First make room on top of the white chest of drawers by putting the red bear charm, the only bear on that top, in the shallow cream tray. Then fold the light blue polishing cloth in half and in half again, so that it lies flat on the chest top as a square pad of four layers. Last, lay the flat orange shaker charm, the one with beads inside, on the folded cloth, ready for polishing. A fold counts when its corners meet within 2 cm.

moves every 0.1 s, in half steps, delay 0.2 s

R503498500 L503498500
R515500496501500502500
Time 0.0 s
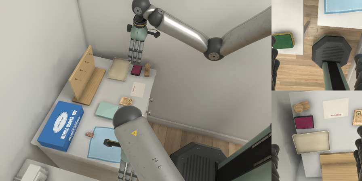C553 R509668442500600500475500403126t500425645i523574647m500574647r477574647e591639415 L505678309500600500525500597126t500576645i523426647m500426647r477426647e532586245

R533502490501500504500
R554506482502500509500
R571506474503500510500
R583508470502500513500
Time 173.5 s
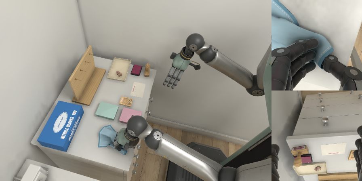C553 R554693425475597506475500403126t500425645i523574647m500574647r477574647e647673394 L494719337476597506594524477002t500511645i523492646m500491647r477491646e586671289

Lt500501500i500498500m500499500r500498500
L504498499t500503500i500496500m500497501r500496500
L509496498500500497500t500502500i500498500m500499500r500498500
L512498496499500496500t500505500i500496500m500496500r500496500
L510498497499500496500t500501500i500499500m500499500r500499500
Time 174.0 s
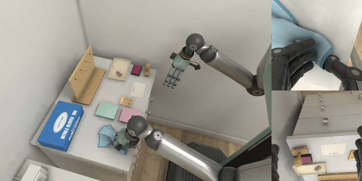C553 R554693425475597506475500403126t500425645i523574647m500574647r477574647e647673394 L495719337476597506594524477008t500513645i523488647m500488646r477488647e586671289

L510498497499500496500t500504500i500496500m500496500r500496500
L509496498499500496500t500501500i500499500m500499500r500499500
L509496496499500496500t500505500i500495500m500495500r500495500
L508496497499500496500t500507500i500493500m500493500r500493500
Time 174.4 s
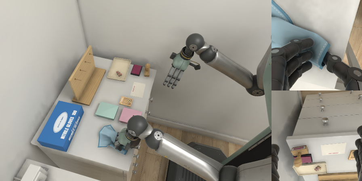C553 R554693425475597506475500403126t500425645i523574647m500574647r477574647e647673394 L497719337480598505595521477013t500516645i523485647m500485646r477485647e587671290

L506498498t500509500i500491500m500491500r500491500
Li500493500m500493500
hold
hold
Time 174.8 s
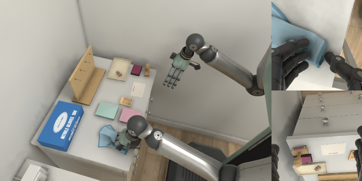C553 R554693425475597506475500403126t500425645i523574647m500574647r477574647e647673394 L498718336482598505596518477027t500523645i523478647m500478646r477478647e587671291

L504480499
L506464498t500501500i500499500m500499500r500499500
L504462499500496500500t500504500i500496500m500496500r500496500
L501468502503488500500t500501500i500499500m500499500r500499500
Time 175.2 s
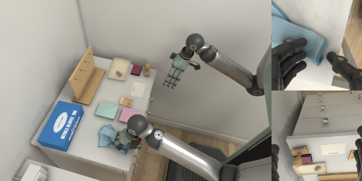C553 R554693425475597506475500403126t500425645i523574647m500574647r477574647e647673394 L498715336482598505596518477033t500526645i523475647m500475646r477475647e587671291

L500476503506478501500t500504500i500496500m500496500r500496500
L498484501508470501500t500501500i500499500m500499500r500499500
L497486500510468503500t500505500i500496500m500496500r500496500
L497486502510468503500t500501500i500499500m500499500r500499500
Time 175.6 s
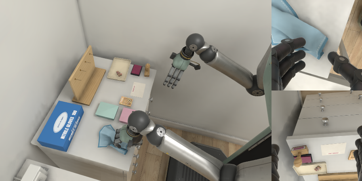C553 R554693425475597506475500403126t500425645i523574647m500574647r477574647e647673394 L498709337481598505598519490038t500529645i523472647m500472647r477472647e587671292

L497486502510466503500t500504500i500496500m500496500r500496500
L495486504511466502500t500501500i500499500m500499500r500499500
L495486504511466502500t500504500i500496500m500496500r500496500
L495486504510466503500t500501500i500499500m500499500r500499500
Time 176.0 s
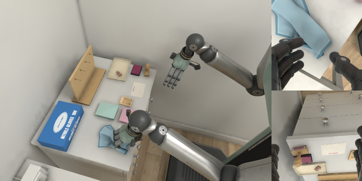C553 R554693425475597506475500403126t500425645i523574647m500574647r477574647e647673394 L497707337478597507596521516044t500531645i523470647m500470647r477470647e587671291

L496486501510468503500t500504500i500496500m500496500r500496500
L496484501510466503500t500501500i500499500m500499500r500499500
L495486504508466501500t500505500i500496500m500496500r500496500
L495486504511466502500t500502500i500499500m500499500r500499500
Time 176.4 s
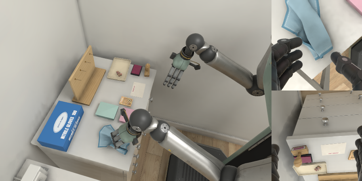C553 R554693425475597506475500403126t500425645i523574647m500574647r477574647e647673394 L496704338475596509590520539048t500533645i523468647m500468647r477468647e587671290

L495486504511466502500t500505500i500496500m500496500r500496500
L497486502510468503500t500501500i500499500m500499500r500499500
L497486502510468503500t500504500i500496500m500496500r500496500
L496488501508468501500t500501500i500499500m500499500r500499500
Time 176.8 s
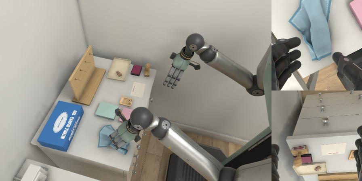C553 R554693425475597506475500403126t500425645i523574647m500574647r477574647e647673394 L494701339471595509576517562053t500536645i523465647m500465647r477465647e585670289

L497490502508472501500t500505500i500496500m500496500r500496500
L497492502506480501500t500507500i500493500m500493500r500493500
L498494501503490500500t500509500i500491500m500491500r500491500
hold
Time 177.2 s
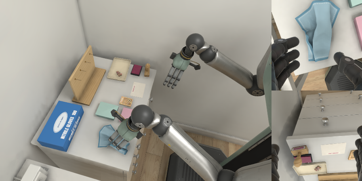C553 R554693425475597506475500403126t500425645i523574647m500574647r477574647e647673394 L493699340468594509558512581060t500540645i523462647m500462647r477462647e582669287

hold
hold
L486510508
L469522518500498497500i500501500m500501500r500501500
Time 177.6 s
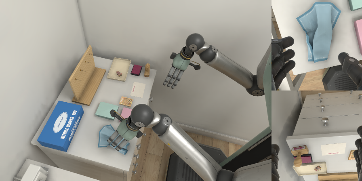C553 R554693425475597506475500403126t500425645i523574647m500574647r477574647e647673394 L493698340468594508556512582075t500547645i523454647m500454647r477454647e581669286

L453530528501498494500
L442536533500498493500i500501500m500501500r500500499
L438540534500498493500t500496500i500502500m500502500r500501500
L441538532501498494500t500499500i500501500m500501500
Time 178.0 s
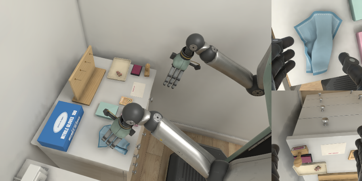C553 R554693425475597506475500403126t500425645i523574647m500574647r477574647e647673394 L485704344471595508555510583075t500547645i523455647m500455647r477455647e578668294

L454530525502498496500
L468518517
L483508508500500500500
hold
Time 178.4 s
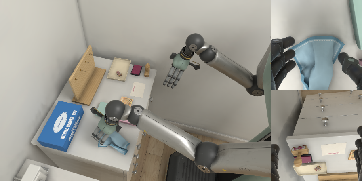C553 R554694426475597506475500403126t500425645i523574647m500574647r477574647e647673394 L474712351475597508554507584072t500546645i523455647m500456647r477455647e569661307

hold
hold
hold
L502508499502500499500
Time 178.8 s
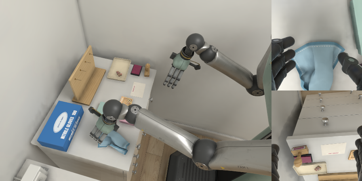C553 R554693425475597506475500403126t500425645i523574647m500574647r477574647e647673394 L471713352475597508555507584072t500546645i523455647m500456647r477455647e566659308

L502518499
L502522499
L502522499
L502520499
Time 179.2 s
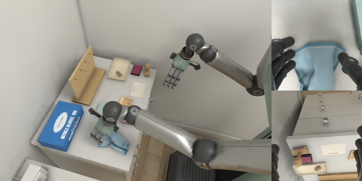C553 R554693426475597506475500403126t500425645i523574647m500574647r477574647e647673394 L471716352476597509555506584072t500546645i523455647m500456647r477455647e567659309

L503516500503500500500t500502500i500498500m500498500r500498500
L503510500t500504500i500496500m500496500r500496500
hold
Lr500497500
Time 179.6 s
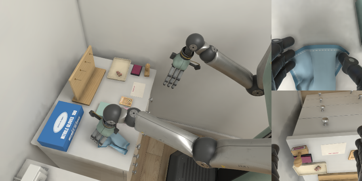C553 R554693425475597506475500403126t500425645i523574647m500574647r477574647e647673394 L471720352476597509554506584073t500546645i523455647m500455647r477455647e567659310

Lr500497500
hold
Lt500502500i500499500m500499500r500497501
L501502494502496499500t500505500i500496500m500496500r500494501
L501502492t500503500i500499500m500499500r500496501
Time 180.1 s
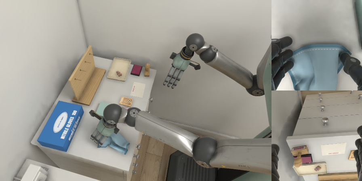C553 R554694426475597506475500403126t500425645i523574647m500574647r477574647e647673394 L471720352476597509555506584080t500549645i523452647m500452647r477452646e567659310

L500502490502496499500t500505499i500496500m500496500r500494500
L500502490502494499500t500501500i500499500m500499500r500497500
L500502490t500504500i500495500m500495500r500493500
L500502490502496499500t500501500i500499500m500499500r500497500
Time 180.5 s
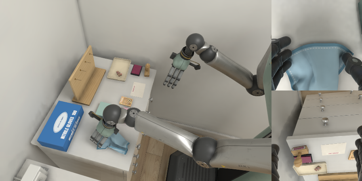C553 R554693426475597506475500403126t500425645i523574647m500574647r477574647e647673394 L471720351476597509552505585086t500553645i523449647m500449647r477447647e567659310

L500502490502496499500t500504500i500496500m500496500r500495500
L500500490503496500500t500501500i500499500m500499500r500499500
L502500489503496500500t500505500i500495500m500495500r500496500
L502500489502496499500t500507500i500493500m500493500r500493500
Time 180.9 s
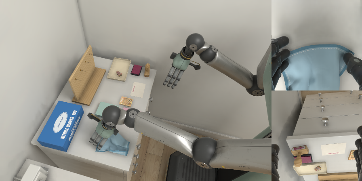C553 R554693426475597506475500403126t500425645i523574647m500574647r477574647e647673394 L470720350476597508549505587092t500556645i523446647m500446647r477442647e567659310

L500502490502496499500t500510500i500490500m500490500r500489499
L498502491r500490499
L501500494
Lt500504500
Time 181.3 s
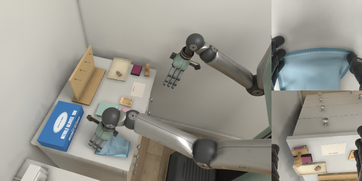C553 R554693426475597506475500403126t500425645i523574647m500574647r477574647e647673394 L470720348476597509547504588107t500563645i523438647m500438647r477434646e567659309

Lt500503499r500499500
Lt500503499r500501500
Lr500502500
Lr500503501
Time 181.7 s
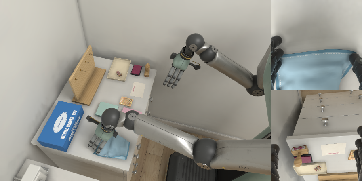C553 R554693425475597506475500403126t500425645i523574647m500574647r477574647e647673394 L470720347476597509547504588113t500566645i523436647m500436647r477430646e567659309

Lr500504501
Lr500504501
L503490498r500503501
L505478496500498500500t500496501i500501500m500501500r500503501
L513470490500496500500t500491502i500503500m500504500r500504501
L525466484502492499500t500487503i500505501m500506501r500505501
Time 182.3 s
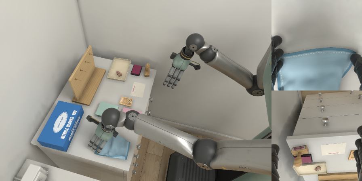C553 R554693425475597506475500403126t500425645i523574647m500574647r477574647e647673394 L470720347476597509547504588114t500568644i523436647m500436647r477433646e567659309

L536464475503488500500t500499500i500500499m500501500r500501500
L544462472503486500500t500500499i500502499m500502499r500503499
L541468474502486499500t500502498i500503499m500503499r500503499
L533476480500490497500t500499499i500505500
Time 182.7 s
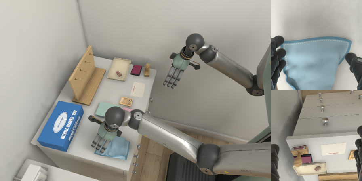C553 R554693426475597506475500403126t500425645i523574647m500574647r477574647e647673394 L475713344475596508542503591101t500559647i523439647m500440647r477437647e571663305

L520486487500494497500t500497499i500504500m500503500r500505500
L509494496t500501500i500501500m500501500r500501500
Lt500496501i500503501m500504501r500503501
Lt500499500i500501500m500501500r500502500
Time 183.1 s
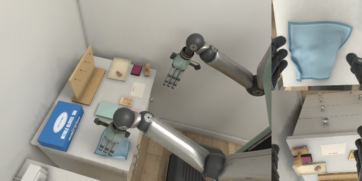C553 R554693425475597506475500403126t500425645i523574647m500574647r477574647e647673394 L482708340475597507535502594100t500560645i523443646m500443646r477441647e575666298

Lm500501500r500501500
L505502496499500498500t500501500r500499500
L508506494498498497500t500498500i500503500m500503500r500502500
L510508493497496492500t500494500i500506500m500507500r500506500
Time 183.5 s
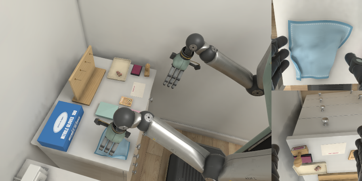C553 R554693425475597506475500403126t500425645i523574647m500574647r477574647e647673394 L482707340476597507534502594096t500559645i523444647m500445647r477443647e575666298

L512508493497496492500t500490500i500510500m500510500r500510500
L512510493497498492500t500489500i500511500m500511500r500511500
L514510492497498492500t500491500i500512500m500511500r500511500
L512508493497496492500t500493500i500512500m500511500r500512500
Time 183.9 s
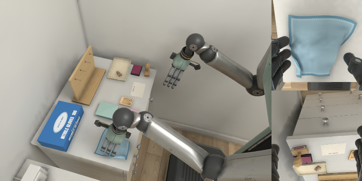C553 R554693425475597506475500403126t500425645i523574647m500574647r477574647e647673394 L484709339480598505532502595086t500555645i523449647m500450647r477448647e574665297

L512510493497496492500t500494500i500510500m500505500r500512500
L512510493496498491500t500493500i500510500m500505500r500512500
L512510493497498492500t500492500i500505500m500506500r500511500
L512508493497496492500t500491500i500506500m500509500r500511500
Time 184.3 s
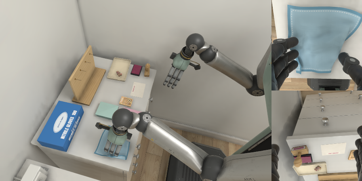C553 R554693425475597506475500403126t500425645i523574647m500574647r477574647e647673394 L487712337486599502530503595066t500546645i523463647m500462647r477462647e573665296

L512510493498496491500t500490500i500505500m500511500r500506500
L511508494497498492500t500489500i500508500m500511500r500506500
L512508496497498492500t500488500i500510500m500512500r500506500
L511510494497496492500t500487500i500512500m500512500r500509500
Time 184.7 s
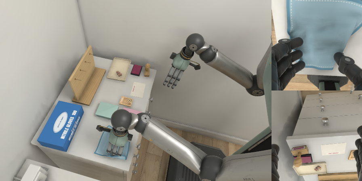C553 R554693425475597506475500403126t500425645i523574647m500574647r477574647e647673394 L489714336491600499528503596053t500539645i523469647m500468647r477473647e572664296

L510514493497496492500t500487500i500512500m500511500r500510500
L506516495496498495500t500487500i500505500m500505500r500506500
L505520496496500501500t500494500i500505500m500504500r500505500
L502516499t500494500
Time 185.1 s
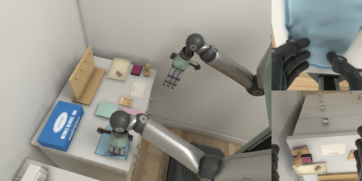C553 R554693425475597506475500403126t500425645i523574647m500574647r477574647e647673394 L491717335498600496526504596023t500524645i523482647m500483647r477482647e570664297

L502506499498500501500t500496498i500504499m500504499r500504499
Lt500492497i500505498m500506498r500505498
Lt500492497i500505498m500506498r500505498
Lt500496498i500503499m500503499r500503499
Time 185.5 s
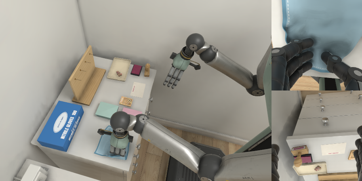C553 R554693425475597506475500403126t500425645i523574647m500574647r477574647e647673394 L491720335498600494526506596011t500516645i523486647m500487647r477487647e571664297

Lt500499500i500501500r500501500
Lt500501501m500500501
Lt500502501m500499501
L503488498497500500500t500502501i500499501m500498501r500499501
L505478496493500500500t500503501i500498501m500497500r500498501
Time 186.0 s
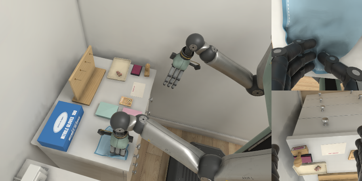C553 R554693425475597506475500403126t500425645i523574647m500574647r477574647e647673394 L491720334498600494526506596001t500510643i523490645m500492645r477491645e571664297

L506478491487500502500t500507502i500494501m500493501r500493501
L508484484481500504500t500503502i500497501m500497501r500497501
L510492480479500506500t500505501i500495500m500495500r500495500
L510498477479500506500t500501500i500499500m500499500r500499500
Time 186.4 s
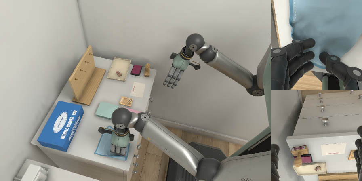C553 R554693425475597506475500403126t500425645i523574647m500574647r477574647e647673394 L492717333496599486526514596009t500514644i523487646m500487646r477487646e568663294

L508500477481500504500t500504500i500496500m500495500r500496500
L505504476485500504500t500501500i500499500m500499500r500499500
L505506476490500503500t500504500i500496500m500496500r500496500
L503504478491500502500t500507500i500494500m500494500r500494500
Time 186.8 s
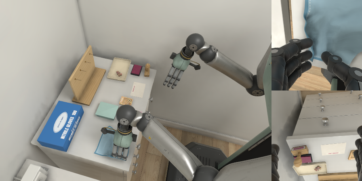C553 R554693425475597506475500403126t500425645i523574647m500574647r477574647e647673394 L494716328493596473525528593014t500517645i523485646m500485647r477485647e564661287

L500500477t500509500i500491500m500491500r500491500
L496498478
L495498476
L496498475
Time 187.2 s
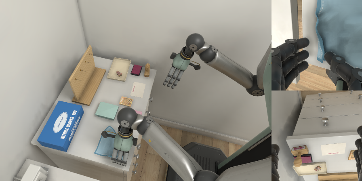C553 R554693425475597506475500403126t500425645i523574647m500574647r477574647e647673394 L494718323491594467525535591029t500524645i523477647m500477647r477477647e563661283

L495498474
L495498474
L495498474
L494498475
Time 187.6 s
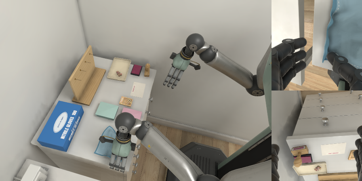C553 R554693425475597506475500403126t500425645i523574647m500574647r477574647e647673394 L492717317491594467525534591034t500527645i523474647m500474647r477474647e564661280

L495498484
hold
L502498499
hold
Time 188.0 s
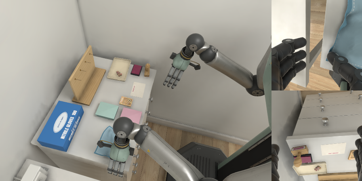C553 R554693425475597506475500403126t500425645i523574647m500574647r477574647e647673394 L491717313492594467525534591035t500527645i523474647m500474647r477474647e564661278

Lt500501500m500499500
L500486500t500503500i500497500m500497500r500497500
L497472502500502500500t500501500i500499500m500499500r500499500
L494472505502512499500t500504500i500496500m500497500r500496500
L495484506502522496500t500501500i500499500m500499500r500499500
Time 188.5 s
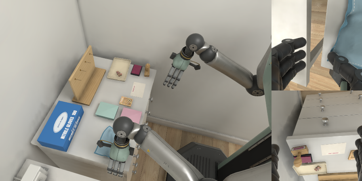C553 R554693425475597506475500403126t500425645i523574647m500574647r477574647e647673394 L491716313492594467525534591036t500528645i523474647m500474647r477474647e564661278

L498492507502530493500t500504500i500496500m500496500r500496500
L498494507504534492500t500501500i500499500m500499500r500499500
L496496508505534494500t500504500i500497500m500496500r500497500
L494498509505534494500t500501500i500499500m500499500r500499500
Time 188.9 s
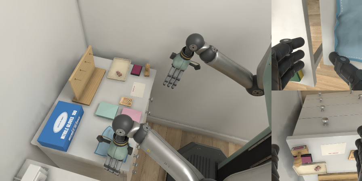C553 R554693425475597506475500403126t500425645i523574647m500574647r477574647e647673394 L489712315489595470542532585042t500530645i523471647m500471647r477471647e564661277

L494498509504536492500t500504500i500496500m500496500r500496500
L494498509502534493500t500501500i500499500m500499500r500499500
L496498508504534495500t500504500i500496500m500497500r500496500
L496498505505534494500t500501500i500499500m500499500r500499500
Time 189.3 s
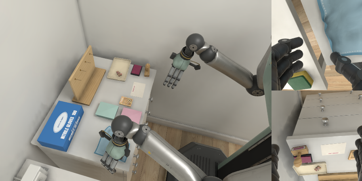C553 R554693425475597506475500403126t500425645i523574647m500574647r477574647e647673394 L487712317488596477565526571047t500533645i523468647m500468647r477468647e567663280

L496498508504534492500t500504500i500496500m500496500r500496500
L494498509502534493500t500501500i500499500m500499500r500499500
L493500508505534494500t500504500i500496500m500496500r500496500
L495500506505534494500t500501500i500499500m500499500r500499500
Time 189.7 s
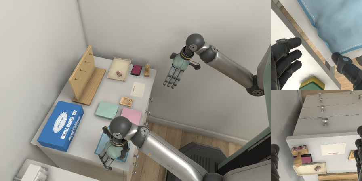C553 R554693425475597506475500403126t500425645i523574647m500574647r477574647e647673394 L486712318488598482581520555050t500535645i523466647m500466647r477466647e570664283

L496498508504534492500t500504500i500496500m500496500r500496500
L494496509502534493500t500501500i500499500m500499500r500499500
L493496510504536495500t500505500i500496500m500496500r500496500
L494498509505534494500t500501500i500499500m500499500r500499500
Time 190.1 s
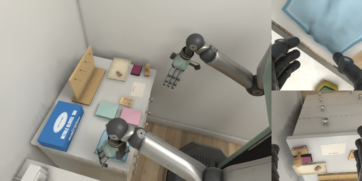C553 R554693425475597506475500403126t500425645i523574647m500574647r477574647e647673394 L484712321490599489595513529056t500537645i523463647m500463647r477463647e571665287

L494498509504534492500t500505500i500496500m500496500r500496500
L493498510504534492500t500501500i500499500m500499500r500499500
L492496509505534494500t500505500i500496500m500496500r500496500
L493496508504536495500t500501500i500499500m500499500r500499500
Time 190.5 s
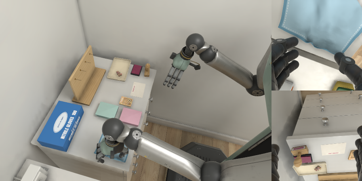C553 R554693425475597506475500403126t500425645i523574647m500574647r477574647e647673394 L483712323493600494600507503062t500540645i523461647m500461647r477461647e570665292

L495498506502536493500t500504500i500496500m500496500r500496500
L496498508504534492500t500501500i500499500m500499500r500499500
L496496508504528495500t500505500i500496500m500496500r500496500
L498498504502520496500t500507500i500494500m500493500r500494500
